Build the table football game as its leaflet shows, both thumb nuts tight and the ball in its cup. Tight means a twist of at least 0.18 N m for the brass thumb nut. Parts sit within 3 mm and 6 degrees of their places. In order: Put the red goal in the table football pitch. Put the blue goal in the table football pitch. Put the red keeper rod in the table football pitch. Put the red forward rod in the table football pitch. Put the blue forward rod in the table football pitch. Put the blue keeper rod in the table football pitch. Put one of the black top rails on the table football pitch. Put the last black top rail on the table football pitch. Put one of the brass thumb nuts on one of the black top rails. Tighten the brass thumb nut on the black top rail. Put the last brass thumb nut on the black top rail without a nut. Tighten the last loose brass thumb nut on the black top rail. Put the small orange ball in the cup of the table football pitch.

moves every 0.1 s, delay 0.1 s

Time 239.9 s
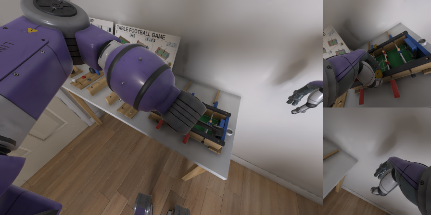C552 R624578311500600500550500586034t515522624i523572626m506572626r490540566e625525216 L525595305500600498479498402025t513474624i526432625m505434623r490460560e453521314 E514552

L500499500502445500500t502499501i498502501m501498503r500500506
L500499500501457501500t502497501i498504501m500501502e532510495
L500499500501472501500i499505500m500503501e523496495
L500499500501493501500t500495500m500505500
L500499501501513500500t501490497i499505498m500504498r500500499
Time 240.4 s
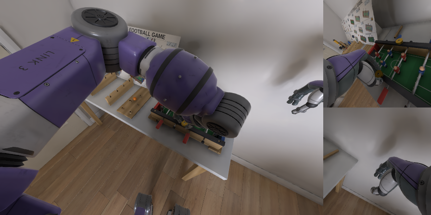C552 R624577311500600500550500586034t515522624i523572626m506572626r490540566e625525216 L524594305500600500549500413023t515473625i524436626m506435625r490460566e472524312 E514552

L500500501500534500500t502480494i499510497m500507497r500500497
L500500501500548500500t503476492i498512496m499508496
L500499501500555500500t503475491i498513496r500500497
L499499500500557499500t503473489i498514495m499509496r500500497e449485501
L499500500500558499500t503473489i498515495m500509496
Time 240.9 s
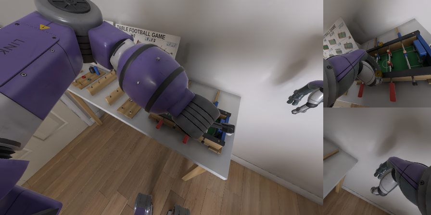C552 R624577311500600500550500586034t515522624i523572626m506572626r490540566e625525216 L525594305499600500479500402017t515470624i523437625m505438624r490460563e460519314 E514552

L500500500500558500500t503473489i498517494m500510496r500500497e449486494
L500500500500557500500t502475490r500499497
L500500499499554499500t501481494i498513496m500507497r500500498e476475490
L500499499499543499500t501494498i499504499m500503499r500500501e490475492
L500499499499526499500t501501500i500499500m500500499e498487496
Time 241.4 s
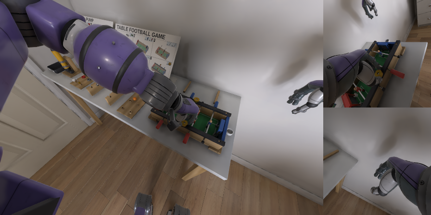C552 R624577311500600500550500586034t515522624i523572626m506572626r490540566e625525215 L525594305499600501406500466017t514469624i524436626m506438624r490460559e438510311 E514552

L500500499499505499500t501501500i500499500m500499500r500500502
L500500499500486500500t501501500i500498500m500499500
L500501499500466501500t501502500i500498500m500498500e499527507
L501500500500451500500t501503500i500497500m500498500e515528509
L501499501500444499500e531522509
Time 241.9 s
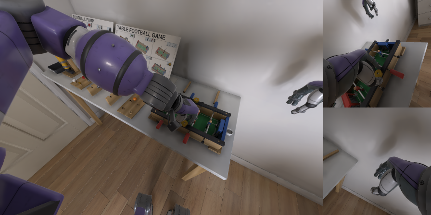C552 R624578311500600500550500586034t515522624i523572626m506572626r490540566e625525216 L525595305499600500414499450023t515472624i524433626m505434624r490460561e437513311 E514552

L501499500500442499500r500500501
L501499500501442500500t500501500m500499500r500500503e554515505
L500500499501441501500m501498501r500500504e561508500
L500500500501442501500
L501500500501444501500r500500502e543516496
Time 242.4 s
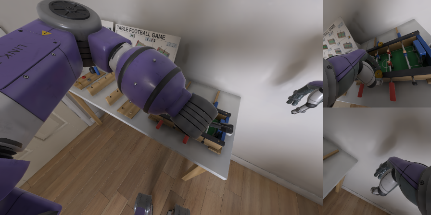C552 R624578311500600500550500586034t515522624i523572626m506572626r490540566e625525216 L525594305500600499499499400027t515474624i524431626m506432625r490460564e459522314 E514552

L500500500501458501500e531509495
L500499500501472501500r500500501e522496495
L500500500501486500500
L501500500500495500500
L500500500500499500500
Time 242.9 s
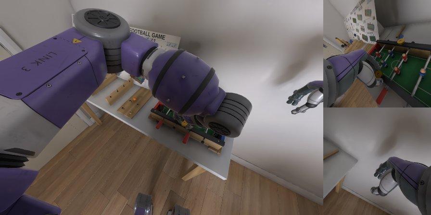C552 R624578311500600500550500586034t515522624i523572626m506572626r490540566e625525216 L525595305500600500552500415028t515474624i524431626m506432625r490460566e473525312 E514552

hold
hold
L501499500t500499501i500504500m500503500
L501499499500501500500t500497501i500506500m500505500
L501499499500508500500t500496500i500506500m500505500
L500500500500518500500t500498500i500502500m500501500e491491502
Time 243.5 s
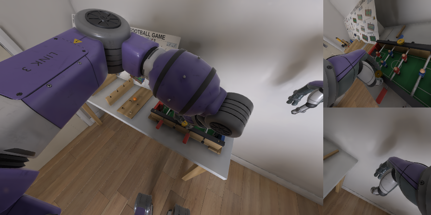C552 R624578311500600500550500586034t515522624i523572626m506572626r490540566e625525216 L525594305500600500551500414023t515473625i524435626m506435625r490460566e473525312 E514552

L500500500500535500500t500490497i499506498m500504498r500500499
L500500500500549500500t501480493i498511496m499509496r500500497e467480504
L499499501500555500500t502473490i498514495m499512494
L499499501500556500500t502474490m499512494r500500497e450483501
L499499501500557500500t502473490i498514495m500512495r500500497
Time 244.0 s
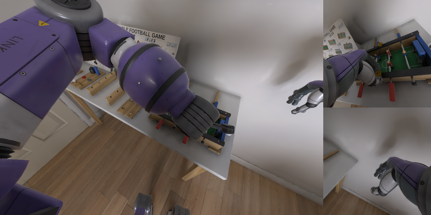C552 R624578311500600500550500586034t515522624i523572626m506572626r490540566e625525216 L525595305500600500478500402017t516469624i524437625m506438624r490460563e461518313 E514552

L499499501500557499500t502474490e448486494
L499499501499557499500t501475491i498513496m500511496r500500497
L499499500499554500500t501482494i498510497m500508497
L500499500500542499500t500494499i499503499m500503499r500500501
L501499500500526499500t500501500i499500500m500500499
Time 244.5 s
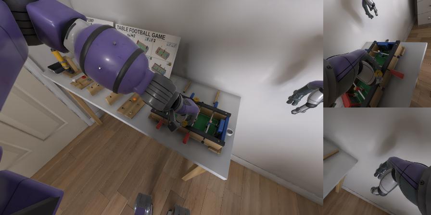C552 R624578311500600500550500586034t515522624i523572626m506572626r490540566e625525216 L525594305499600501406499466016t516468624i525437625m506437625r490460559e439509311 E514552

L501499499499505500500t500502500i500499500m500499500
L500500499499487500500t500502500i500498500m500499500
L500500499499466500500t500502500i500498500m500498500
L500500500500451500500t500503499i500497499m500497499e514530509
L501500501501443500500t500502500i500498500
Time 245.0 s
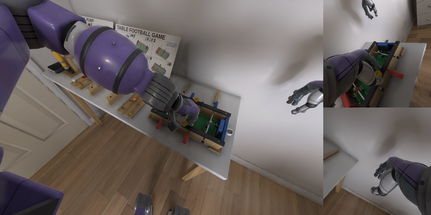C552 R624578311500600500550500586034t515522624i523572626m506572626r490540566e625525216 L525594304499600499414499450023t516472624i524434626m506434625r490460561e438510311 E514552

L501500501501442499500e548516507
L501500500500441499500t500501500i500499500r500500501
L500500501501441500500t500501500i500499500m500500501r500500503e554516501
L500500500501441501500m501500501r500500504
L500500500501445501500t499498500i499503500r500500504e544519495
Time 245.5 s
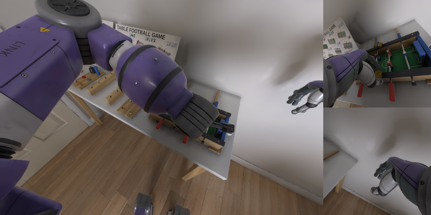C552 R624578311500600500550500586034t515522624i523572626m506572626r490540566e625525216 L525594305501600499499499400027t516474624i524432625m506432625r490460563e459520314 E514552

L500500499500457501500t499496500i499505500m501504500e531510495
L500500500500473501500e521495495
L499500500501494501500t500496500i500503500m500505500
L499500499501513500500t501495499i500503499m499502499
L500500499500533500500t502483495i499509497m499507497r500500497
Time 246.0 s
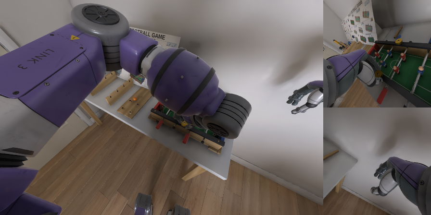C552 R624578311500600500550500586034t515522624i523572626m506572626r490540566e625525216 L525595305500600500545500411021t515471624i524436626m507436625r490460566e473523312 E514552

L500500500500548500500t502473490i498514495m499511495
L500500500500555500500t502472488i498516494m500513494
L500500500500556500500t503470487i497517494m500514494r500500497e450486502
L500500501500558500500t504468485i497518493m500515493
L501499501500556500500t504469486r500500497e449486495
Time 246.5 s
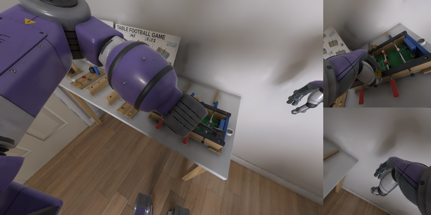C552 R624577311500600500550500586034t515522624i523572626m506572626r490540566e625525216 L525594304499600500459500409016t515468623i524437625m506437624r490460562e455517314 E514552

L501499500499557499500t504472487i497516494m499513494r500499497e459481491
L501500500499555499500t503479492i498511496m499509496r500500498
L501499500500542499500t501493498i499504499m500503499r500500501
L501498500500527499500t501500500i500499500m501499500e499484495
L502499499499506499500t500501500i500499500m501498500
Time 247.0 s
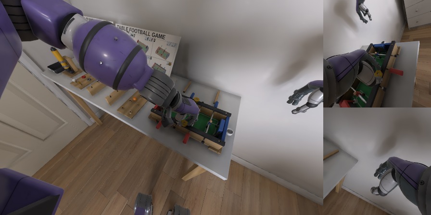C552 R624577311500600500550500586034t515522624i523572626m506572626r490540566e625525215 L525594305500600501403500475018t514469624i524437625m506437624r490460560e439507310 E514552

L501499499499487500500t500501500i500498500m501498500
L500500499500466501500t500500499i500497500m500498500
L500500500500450500500t500501500m500497500e514530509
L501500501501444499500
L501499501501442499500e548518507
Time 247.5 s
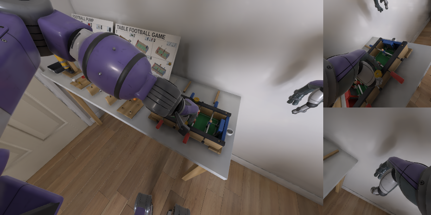C552 R624577311500600500550500586034t515522624i523572626m506572626r490540566e625525216 L525594304500600499426499433024t514472623i524433625m506432624r490459561e439515312 E514552

L501500500501442500500t501502500i500499500m500501500r500500502
L500499501501443501500m500500501r500500504e556508500
L500499501501441501500
L501499500501445501500t500499501i500501501m500501501r500500503e544515495
L500501499501456501500t500497501i500503501m500505500e532511495
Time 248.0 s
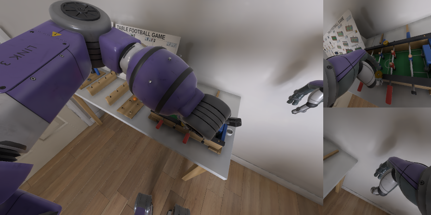C552 R624577311500600500550500586034t515522624i523572626m506572626r490540566e625525216 L525594305500600499519499402027t515474624i524432625m506432625r490460565e464522314 E514552

L500500500501472501500i500504501e522496495
L500499500501494500500t500499500i499502500m500501500
L501500499501513500500t501488497i499506498m500505498r500500499
L500500500500534500500t502478493i498511496m499510496r500500497
L500500500500548500500t502481494i499510497m499509496
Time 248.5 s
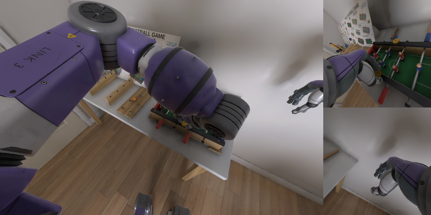C552 R624577311500600500550500586034t515522624i523572626m506572626r490540566e625525216 L525594304500600500536500407019t515470624i524436626m506435625r490460565e472522312 E514552

L500499500500555500500t501480493i499511497m500510496r500500497
L500499500500556500500t500478492i498512496m500510496r500500497e450485503
L500499501500557499500t499476491i498513496m500511496e446485498
L500499500500557499500t499475490i498513495m500511495r500499497
L501499500500557499500t498476491i498512496m500509496r500499497e457484492
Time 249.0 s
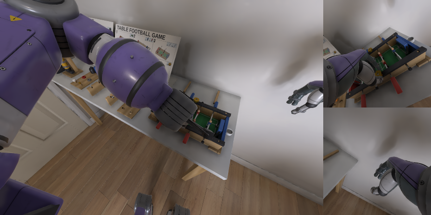C552 R624578312500600500550500586034t515522624i523572626m506572626r490540566e625525216 L525595305499600500441500419016t518469624i524437625m505438624r490459560e450516314 E514552

L501500499499555500500t497483494i498509497m501506497r500500498e477472490
L501499499499543499500t497494498i499503499m500502499r500501501
L501499499499527499500t497501500i500501500m500499500r500501502e496487496
L501499499500506499500t497502500i500499500m500499500
L500500500500487500500t497502500i500497500m500498500
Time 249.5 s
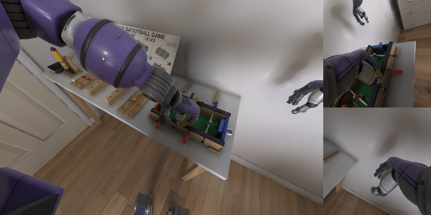C552 R624577311500600500550500586034t515522624i523572626m506572626r490540566e624525216 L525594305500600500402500479018t521470624i524437625m505437624r490460560e439506310 E514552

L499501500500467500500t498502500i500497500m500498500e499526506
L500500500500452500500t499503500i500497500m500497500
L501499500500444499500e534523508
L501499500501441500500t500501500
L501500501501443500500t498501500i500499500m501499500r500500503e555514504
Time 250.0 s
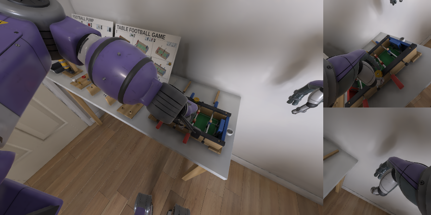C552 R624577311500600500550500586034t515522624i523572626m506572626r490540566e625525216 L525594305500600499441499419025t518474624i524433625m505433624r490460560e443517313 E514552

L500501500501442500500i500499500r500500504e557509500
L500500500501442501500t497501500r500500505
L500499499500444501500m500499501e545516495
L500500499500457501500m500499501e532510495
L500500499501473501500
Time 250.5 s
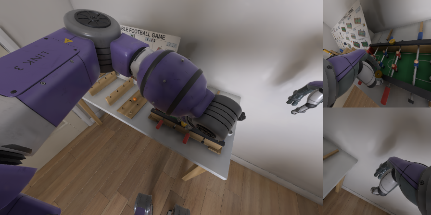C552 R624578311500600499550501586034t515522624i523572626m506572626r490540566e625524216 L525594305501600499537499407027t516474624i524432625m506432625r490460565e468524313 E514552

L500500499500486501500e511499497
hold
hold
hold
Lt500498500i500502500m500503500
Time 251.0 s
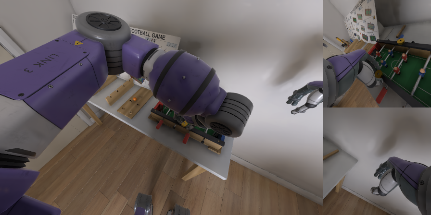C552 R624578311500600500550500586034t515522624i523572626m506572626r490540566e625525216 L525595305500600499553500415028t515474624i524432625m506431625r490460566e473526312 E514552

Lt500496500i500505500m500505500
Lm500505500
Lt500497501i500505500m500505500
Lt500502501i500500499m500505500
Lt499500500i500502500m500501500
Lt501488496i499507498m500505497r500500499
Lt502477492i498512497m500510495r500500497
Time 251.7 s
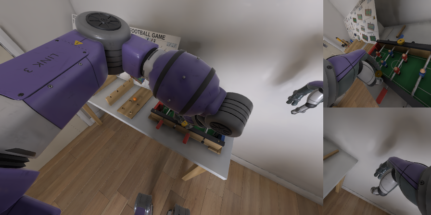C552 R624578311500600500550500586034t515522624i523572626m506572626r490540566e625525216 L525595305500600500552500415021t515472625i524435626m506437626r490460566e473526312 E514552

L500500500500501500500
L500499500501505500500i498512496m500511495r500500497
L500499500501511500500t502480493i498513496r500500497
L500499500500516500500t502479493
L501499500499519500500t501478493r500499497
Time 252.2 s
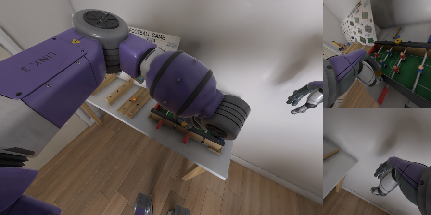C552 R624578311500600500550500586034t515522624i523572626m506572626r490540566e625525216 L525595305500600500543500410017t516470624i524437625m506439625r490460561e472525312 E514552

L501499500500520500500t500478492r500499497
L501499500500519500500t499475490i498515495m499512495
L501499500500515499500t498472489i498517494m499513494r500499498
L501500500500493500500m500512495r500499498
Lt496473489i497517494m500511495
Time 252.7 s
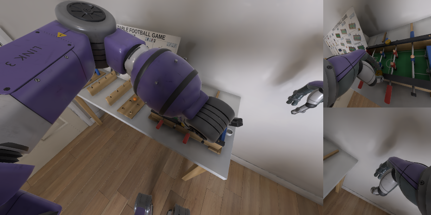C552 R624578311500600500550500586034t515522624i523572626m506572626r490540566e625525216 L525595305500600500516500401015t520469624i525437625m505441624r490458557e466522313 E514552

Li496516494r500499499
hold
hold
L500500500500507500500
L500500500500514500500t497472488e491492501
L500500500500518500500
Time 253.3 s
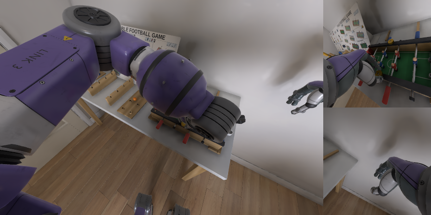C552 R624578311500600500550500586034t515522624i523572626m506572626r490540566e625525216 L525595305499600500523500403015t518469624i524437625m505440625r490457556e468524313 E514552

L500500500500518500500t495472489
L501500500500519500500
L500500500500497500500t492473488i498518493
L500500500500489500500
Lt491473488
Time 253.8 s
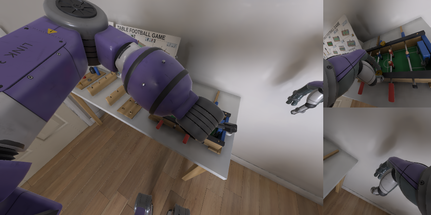C552 R624578312500600500550500586034t515522624i523572626m506572626r490540566e625525216 L525595305499600500502500400015t521469624i524436626m505441624r490457556e464522314 E514552

hold
Lt492472488i497516494
L500500500500500500500t495481493i497511496m501507497
L500500500500495500500t498494498i499503499m500502499e505499499
L500500500500491500500t500501500i500499500m500499500e507501499
